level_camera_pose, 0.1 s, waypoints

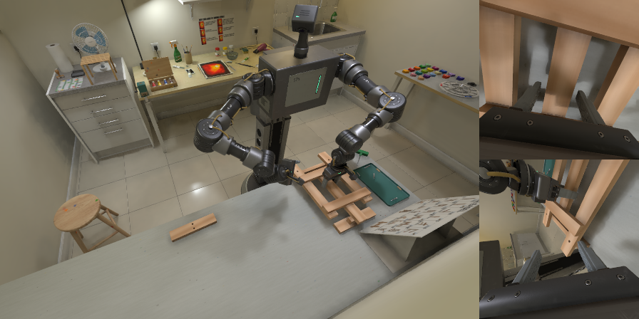R 250 785 669, 60 57 57, -15 77 -61, 70. L 449 904 680, 1 100 -1, -92 0 -40, 68. Base. Camera 975, -1 73 69, 100 2 0
R562696417560557557485577439070 L612726420501600499408500460068 B500500500

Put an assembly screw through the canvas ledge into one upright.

L615714421498600500413498451068
